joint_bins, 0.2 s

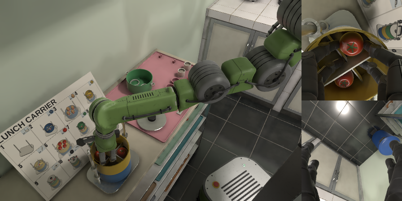R joints 32 -25 78 57 124 143 27, 409 -397 201, 0 0 -100, 42 91 0, 126, tips 18 -74 147, 18 74 147, -18 74 147, -18 -74 147. L joints 70 21 50 14 159 91 -108, 299 724 114, 15 10 -98, 97 -18 13, 38, tips 19 26 147, 18 -28 147, -18 -22 146, -18 20 146. Torso joints 838. Base. Camera -171 815 859, 59 -37 -72, -53 -85 0

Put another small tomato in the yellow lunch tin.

128 128 128 128 128 128 128 255 128 128 128 128 128 128 128 128 128 128 128 128 128 128 128 128 128 128 128 46 128 130 128 128 126 128 128 128 128 128 128 128 128 128 128 128
